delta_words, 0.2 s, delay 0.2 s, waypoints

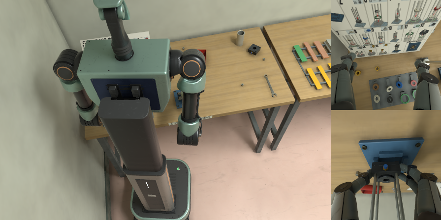R 8 1411 1017, -7 86 51, -99 1 -15, 53, tips 0 -35 145, 12 35 146, -12 35 146. L -424 1224 1131, 3 88 48, 100 0 -7, 126, tips 0 75 145, 12 -74 147, -12 -74 147. Base. Camera 2317, -7 84 54, 100 9 0

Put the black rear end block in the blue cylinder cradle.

R left 11 down 6 near 3 tipaway 0 close 15t500534488i500474493m500474493 L left 1 tipaway 0 B500500500
